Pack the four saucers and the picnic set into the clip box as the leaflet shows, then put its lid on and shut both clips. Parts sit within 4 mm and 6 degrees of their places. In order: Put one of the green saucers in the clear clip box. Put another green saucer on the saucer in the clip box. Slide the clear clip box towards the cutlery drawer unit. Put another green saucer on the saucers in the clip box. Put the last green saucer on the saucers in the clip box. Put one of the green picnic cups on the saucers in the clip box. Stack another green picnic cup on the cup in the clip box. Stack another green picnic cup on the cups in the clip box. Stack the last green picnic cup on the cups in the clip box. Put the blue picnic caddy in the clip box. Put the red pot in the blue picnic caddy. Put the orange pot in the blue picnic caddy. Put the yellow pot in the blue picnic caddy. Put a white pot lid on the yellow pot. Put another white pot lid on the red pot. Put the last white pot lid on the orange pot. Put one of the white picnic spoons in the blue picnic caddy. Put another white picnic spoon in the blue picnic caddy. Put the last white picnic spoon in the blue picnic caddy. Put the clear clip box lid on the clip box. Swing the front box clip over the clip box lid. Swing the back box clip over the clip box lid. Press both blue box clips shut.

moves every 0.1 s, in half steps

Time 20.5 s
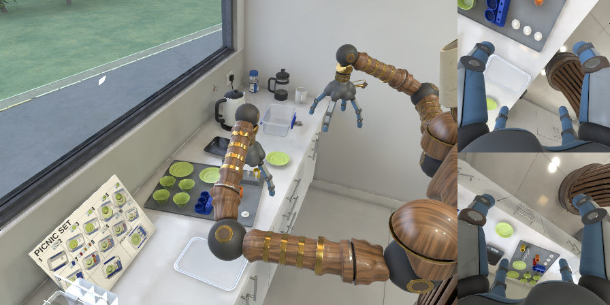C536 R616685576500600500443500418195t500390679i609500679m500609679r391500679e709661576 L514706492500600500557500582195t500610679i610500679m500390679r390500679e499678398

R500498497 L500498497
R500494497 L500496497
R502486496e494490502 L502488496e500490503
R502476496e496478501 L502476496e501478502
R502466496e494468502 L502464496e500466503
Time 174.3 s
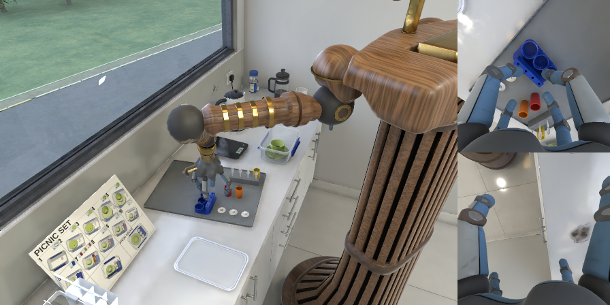C536 R636747683500600498482502598195t500390679i646500658m500610679r354500657e730654642 L475755536500600500402500521092t500536683i544500683m500424679r456500682e470620454

Lt500492499i497500501
Lt500492498i497500501r503500501
Lt500492498r503500501
Lt500491497i497500500
Lt500493498i496500500r504500500
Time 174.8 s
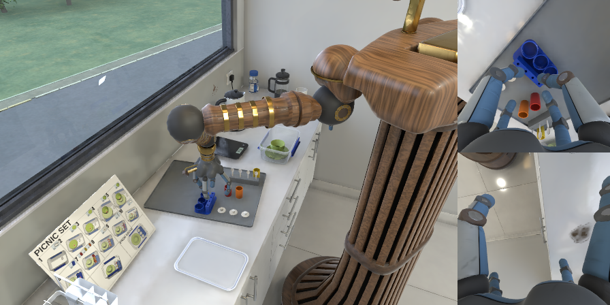C536 R636747683500600498482502598195t500390679i646500658m500610679r354500657e730654642 L475755536500600500402500521082t500524680i541500684m500423679r459500684e470620454

Li496500499r505500499
Li495500499r505500499
Li495500499r505500499
Lr505500499
Li496500500r505500499
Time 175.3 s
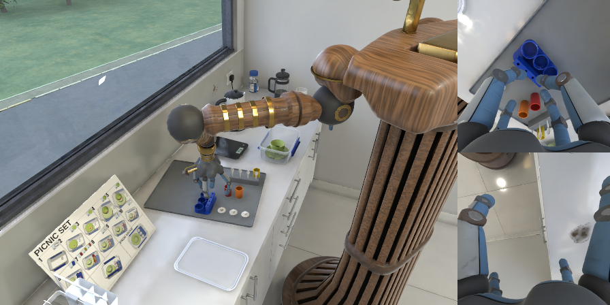C536 R636747683500600498482502598195t500390679i646500658m500610679r354500657e730654642 L475755536500600500402500521078t500520679i534500682m500423679r467500683e470620454

Li496500499r505500499
Li495500499r505500499
Li495500499r505500499
Li489500497r510500497
L493508495500502500500
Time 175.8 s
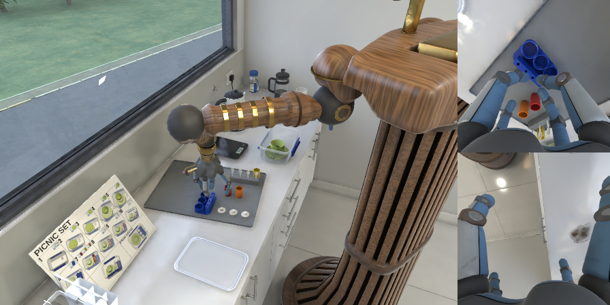C536 R636747683500600498482502598195t500390679i646500658m500610679r354500657e730654642 L475755536500600500402500522078t500520679i524500680m500423679r476500680e470620454

L484524490501504502500
L481538487501504502500
L481546487500504500500
L491542492500504500500e506556489
L500532494e508552482
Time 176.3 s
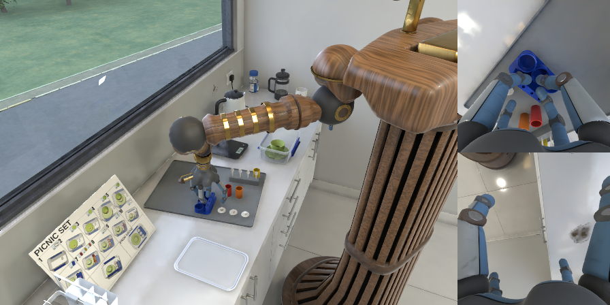C536 R636747683500600498482502598195t500390679i646500658m500610679r354500657e730654642 L471766534501600500403501525078t500520679i520500679m500423679r480500679e471629452

L506524495501500502500
L506518498
L503510500
Li500499500r500499500
Li501499501
Li502499501r498498501
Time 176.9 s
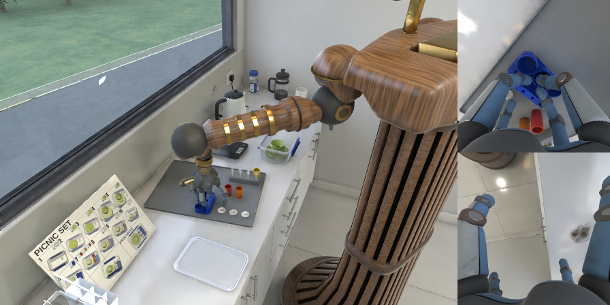C536 R636747683500600498482502598195t500390679i646500658m500610679r354500657e730654642 L471769534500600500403500525078t500520679i519500679m500423679r481500679e471634451

Li496499501r504498501
Li493500500r507499500
Li494500499
Li496500499r504499498
Li496501499r504499498
hold
Li497501499
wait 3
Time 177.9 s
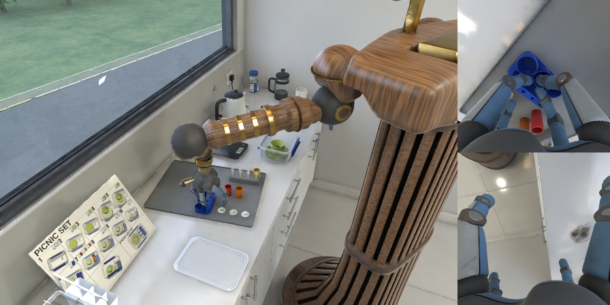C536 R636747683500600498482502598195t500390679i646500658m500610679r354500657e730654642 L471769534500600500403500525078t500520679i516500681m500423679r483500680e471634451

R506494516500502500500t500504500m500496500 L503480497
R512486535500504500500t500509500m500490500 L503458497
R519478558500506500500t500511500m500488500 L503440500
R525472577500506500500t500510500m500489500 L507428508500498500500i496500499
R530468588500508500500t500507500m500489500e482472519 L520416523502492499500i495500499
